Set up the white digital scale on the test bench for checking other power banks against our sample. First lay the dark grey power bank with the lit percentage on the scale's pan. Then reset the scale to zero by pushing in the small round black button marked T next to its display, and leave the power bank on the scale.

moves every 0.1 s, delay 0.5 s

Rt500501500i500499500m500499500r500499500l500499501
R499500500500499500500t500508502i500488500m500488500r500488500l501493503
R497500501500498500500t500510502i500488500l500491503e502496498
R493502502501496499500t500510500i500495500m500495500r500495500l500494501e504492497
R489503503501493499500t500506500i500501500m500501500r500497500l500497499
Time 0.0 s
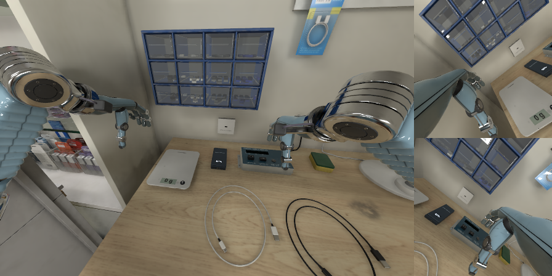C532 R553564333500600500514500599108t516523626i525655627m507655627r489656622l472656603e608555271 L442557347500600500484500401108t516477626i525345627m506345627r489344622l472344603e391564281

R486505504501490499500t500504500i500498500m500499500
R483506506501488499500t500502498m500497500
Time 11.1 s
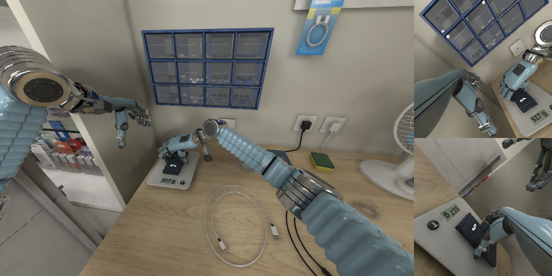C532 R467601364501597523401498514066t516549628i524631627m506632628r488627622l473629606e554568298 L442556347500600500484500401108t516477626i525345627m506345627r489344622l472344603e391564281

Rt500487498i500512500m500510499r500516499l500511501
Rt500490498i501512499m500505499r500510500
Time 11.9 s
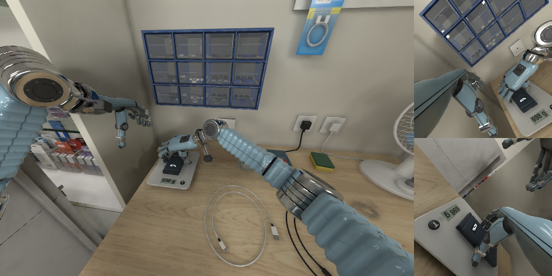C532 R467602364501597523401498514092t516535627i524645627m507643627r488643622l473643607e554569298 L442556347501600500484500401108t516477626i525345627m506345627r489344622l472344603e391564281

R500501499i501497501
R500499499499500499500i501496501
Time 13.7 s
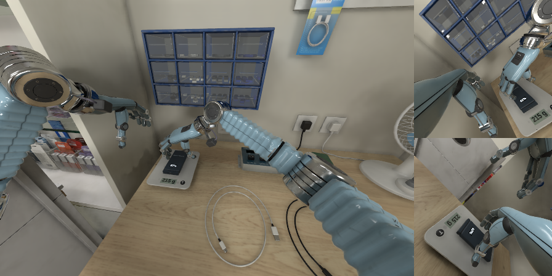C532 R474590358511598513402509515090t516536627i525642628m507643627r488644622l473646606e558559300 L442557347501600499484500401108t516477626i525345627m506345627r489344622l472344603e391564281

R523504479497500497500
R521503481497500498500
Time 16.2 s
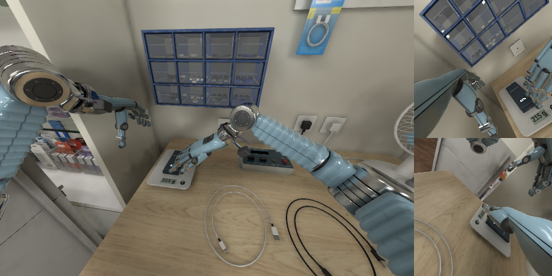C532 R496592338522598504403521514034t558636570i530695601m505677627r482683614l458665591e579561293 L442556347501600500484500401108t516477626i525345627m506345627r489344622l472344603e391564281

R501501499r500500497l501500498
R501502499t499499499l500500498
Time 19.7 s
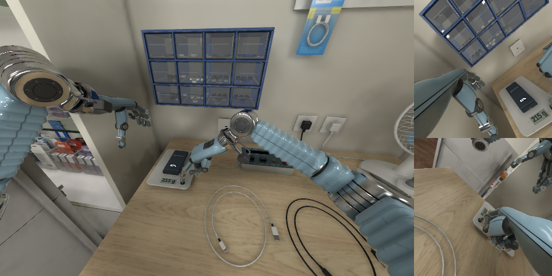C532 R496596338521598504403521514000t534619585i532666627m506562569r490558563l478558556e580564292 L442556347501600499484500401108t516477626i525345627m506345627r489344622l472344603e391564281

hold
hold
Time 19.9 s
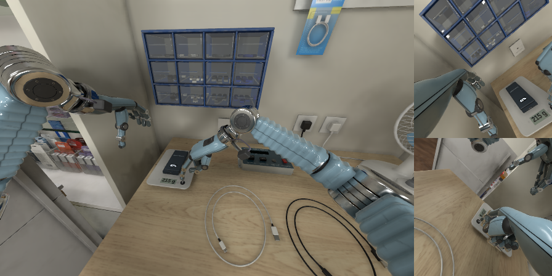C532 R496593338522598504403521514000t534619585i532666628m506562569r490558563l478558556e580562292 L442556347501600500484500401108t516477626i525345627m506345627r489344622l472344603e391564281

hold
hold
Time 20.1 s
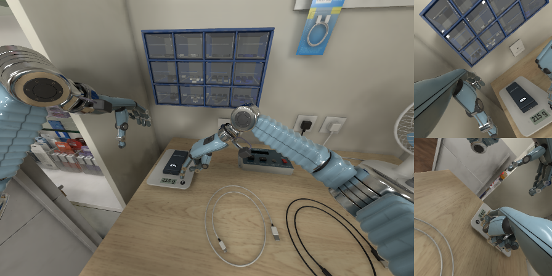C532 R496592338522598504403521514000t534619585i532667627m506562569r490558563l478558556e580562293 L442556347500600500484500401108t516477626i525345627m506345627r489344622l472344603e391563281

hold
hold
hold
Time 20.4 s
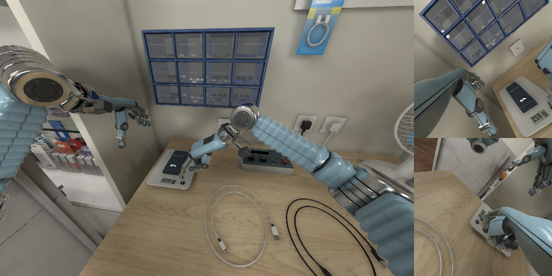C532 R496592338522598504403521514000t534619585i532667627m506562569r490558563l478558556e580561293 L442556347501600499484500401108t516477626i525345627m506345627r489344622l472344603e391564281

hold
hold
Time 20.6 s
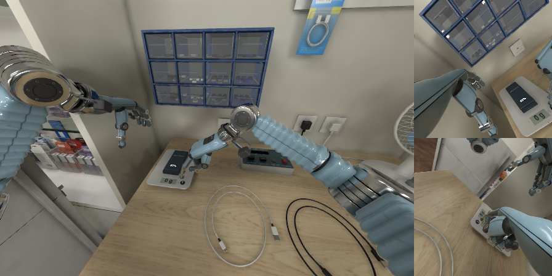C532 R496592338522598504403521514000t534619585i532667627m506562569r490558563l478558556e579561293 L442556347501600500484500401108t516477626i525345627m506345627r489344622l472344603e391563281

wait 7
R501497499501501501500
R502495499501503501500
R505491498500505502500
R507488497500506503500
R510485497500508504500
R513484496500509504500e517494491
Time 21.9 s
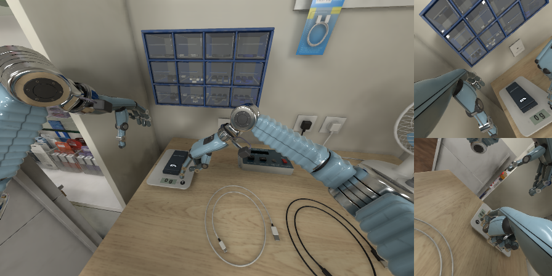C532 R496592338521598504403521514000t534619585i532667627m506562569r490558563l478558556e579561293 L442556347501600499484500401108t516477626i525345627m506345627r489344622l472344603e391564281

R516483495500510504500
R518482494500510504500
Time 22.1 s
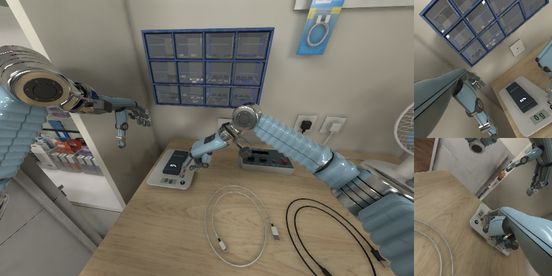C532 R497591338521598504403520517000t534619585i532667627m506562569r490558563l478558556e580561292 L442556347501600499484500401108t516477626i525345627m506345627r489344622l472344603e391564281

R521484493500510504500
R523485493500510504500
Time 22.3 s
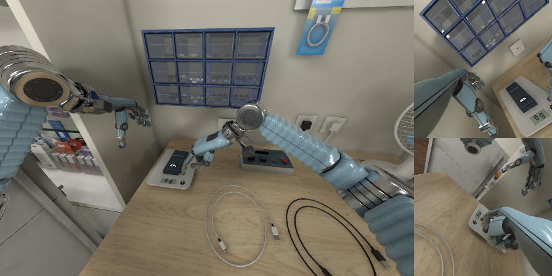C532 R498588337518598503404517522000t534619585i532667627m506562569r490558563l478558556e583561291 L442556347501600499484500401108t516477626i525345627m506345627r489344622l472344603e391564281

R526485492500510504500
R528485491500510504500
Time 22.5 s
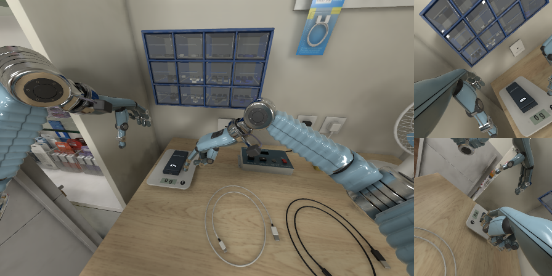C532 R501584337515599502405514529000t534619585i532667627m506562569r490558563l478558556e586560289 L442557347501600499484500401108t516477626i525345627m506345627r489344622l472344603e391564281

R530487491500510504500
R530488491500509504500
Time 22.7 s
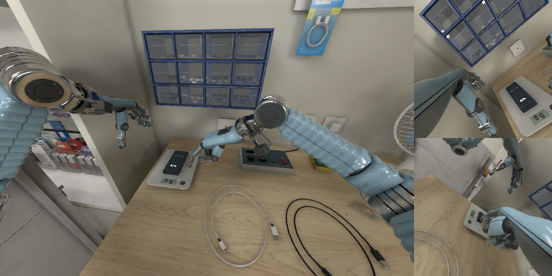C532 R506580335511599501408510538000t534619585i532667627m506562569r490558563l478558556e593559285 L442557347501600499484500401108t516477626i525345627m506345627r489344622l472344603e391564281

R529490491500508503500
R525492492500507503500
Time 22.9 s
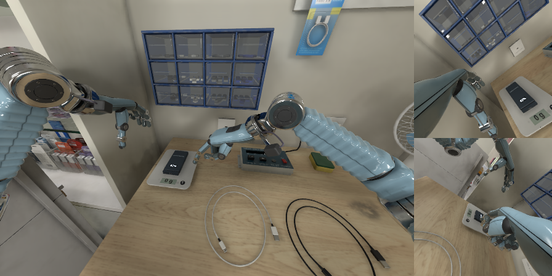C532 R510577334509600501410508543000t534619585i532667627m506562569r490558563l478558556e596559283 L442557347501600499484500401108t516477626i525345627m506345627r489344622l472344603e391564281

R518495494499505502500
R512498496499503501500
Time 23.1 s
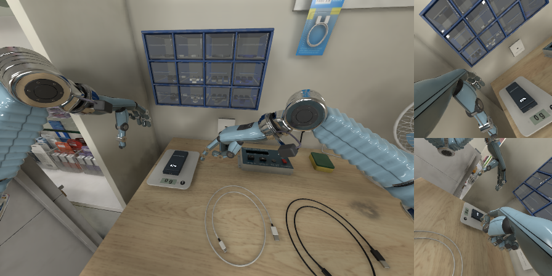C532 R516574332506600501414505550000t534619585i532667627m506562569r490558563l478558556e601558278 L442557347501600499484500401108t516477626i525345627m506345627r489344622l472344603e391564281

R506499498
hold
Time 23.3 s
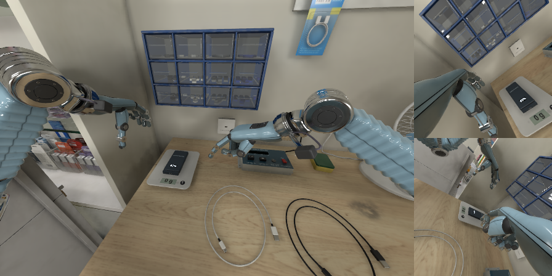C532 R523572330503600501417502556000t534619585i532667627m506562569r490558563l478558556e607557272 L442557347501600499484500401108t516477626i525345627m506345627r489344622l472344603e391564281

hold
hold
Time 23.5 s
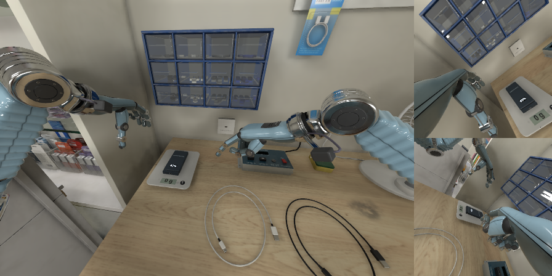C532 R528570328500600501420500560000t534619585i532667627m506562569r490558563l478558556e611557267 L442557347501600499484500401108t516477626i525345627m506345627r489344622l472344603e391564281

Rt500499503i500499500
Rt499485521i498496500m500503514r500499505l501499502
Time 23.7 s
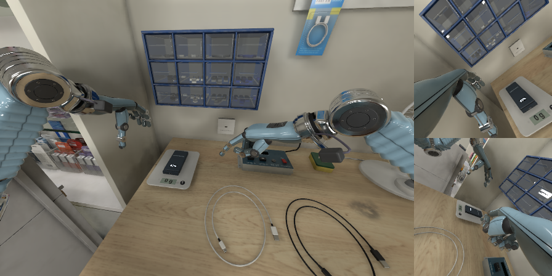C532 R530570328500600500421500562000t534619585i532667627m506562569r490558563l478558556e613556264 L442557347501600499484500401108t516477626i525345627m506345627r489344622l472344603e391564281

Rt493455539i495493500m500524544r499506530l503497519
Rt487426538i494493500m500559557r497545559l500518552
Rt485427520i496494499m502579540r494586553l495566557
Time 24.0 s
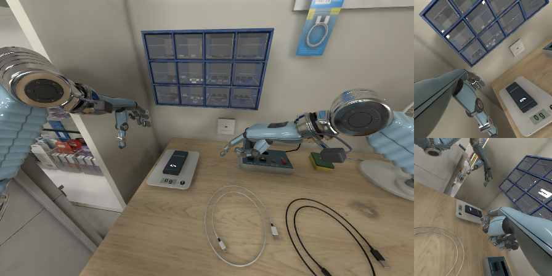C532 R530570328500600500421500562000t534619585i532667627m506562569r490558563l478558556e613556264 L442557347501600499484500401108t516477626i525345627m506345627r489344622l472344603e391564281

Rt488448503i498496500r499589524l492597524
Rt494473497m500529500l495572496
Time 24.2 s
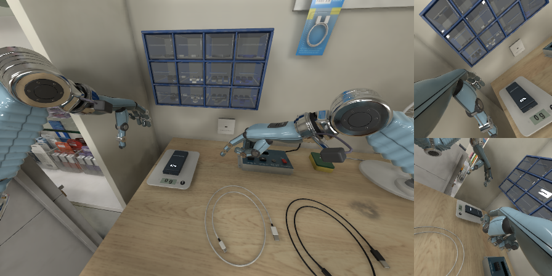C532 R530570328500600500421500562000t534618587i532666628m506562570r490558563l478558556e613556264 L442557347500600500484500401108t516477626i525345627m506345627r489344622l472344603e391564281

R500499500m500517497
Rt499495499r501505498l499511492
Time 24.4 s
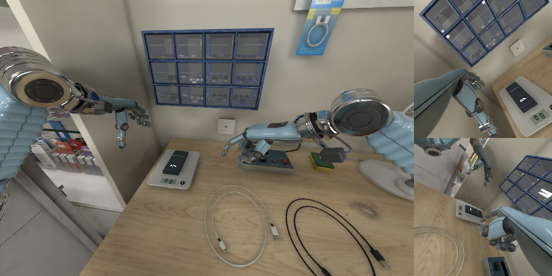C532 R530570328500600500421500562010t531591617i528661628m504574602r490559584l480554570e613556264 L442557347500600500484500401108t516477626i525345627m506345627r489344622l472344603e391564281

hold
Rt499498499
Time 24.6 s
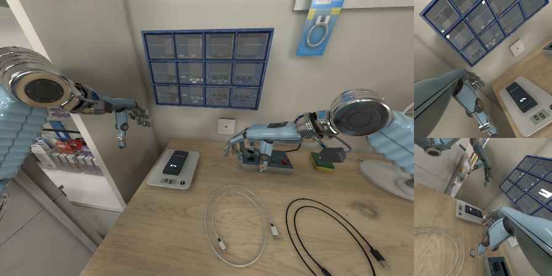C532 R530570328500600500421500562086t521541630i525657627m507630631r486620628l478599620e613556264 L442557347500600500484500401108t516477626i525345627m506345627r489344622l472344603e391564281

hold
hold
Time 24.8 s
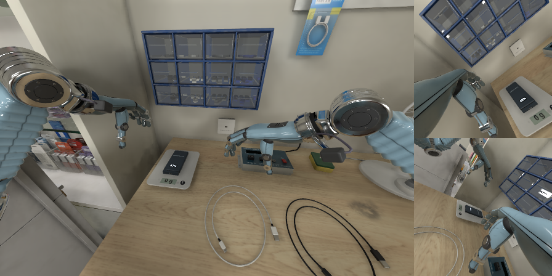C532 R530570328500600500421500562108t517525627i525656628m507645630r488653624l472648609e613556264 L442557347500600500484500401108t516477626i525345627m506345627r489344622l472344603e391564281

Rt500501500
hold
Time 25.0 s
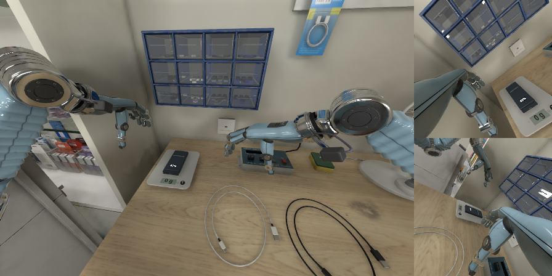C532 R530570328500600500421500562108t517523627i525656628m507654628r489656623l472652606e613556264 L442557347500600500484500401108t516477626i525345627m506345627r489344622l472344603e391564281

hold
hold
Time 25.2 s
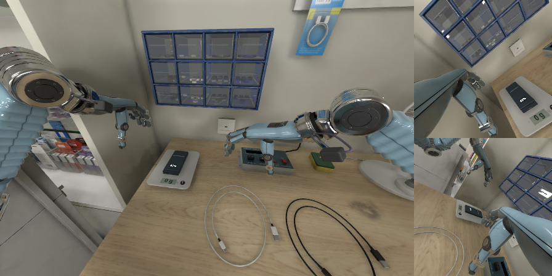C532 R530570328500600500421500562108t516523627i525656628m507655627r489656623l472654604e613556264 L442557347500600500484500401108t516477626i525345627m506345627r489344622l472344603e391564281

hold
hold
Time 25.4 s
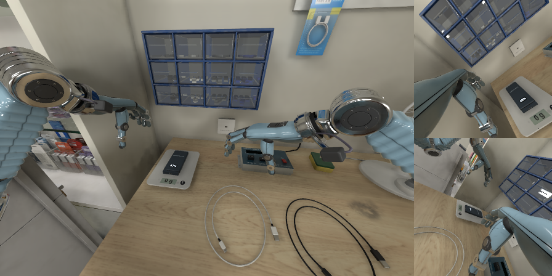C532 R530570328500600500421500562108t516521626i525656628m507655627r489656623l472654604e613556264 L442557347500600500484500401108t516477626i525345627m506345627r489344622l472344603e391564281

hold
hold
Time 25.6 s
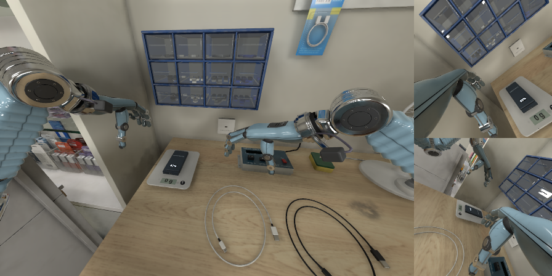C532 R530570328500600500421500562108t516523626i525656628m507655627r489656623l472654604e613556264 L442557347500600500484500401108t516477626i525345627m506345627r489344622l472344603e391564281

hold
hold
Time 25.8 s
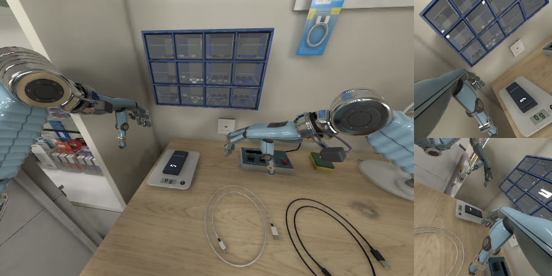C532 R530570328500600500421500562108t516523626i525656628m507655627r489656623l472654604e613556264 L442557347500600500484500401108t516477626i525345627m506345627r489344622l472344603e391564281

hold
hold
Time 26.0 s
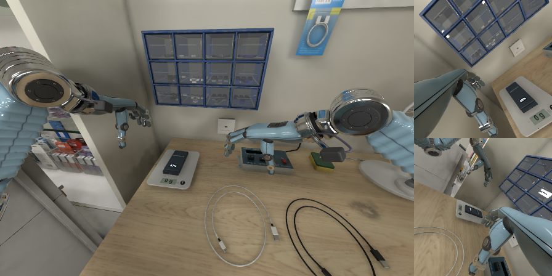C532 R530570328500600500421500562108t516523626i525656628m507655627r489656623l472654604e613556264 L442557347500600500484500401108t516477626i525345627m506345627r489344622l472344603e391564281

done
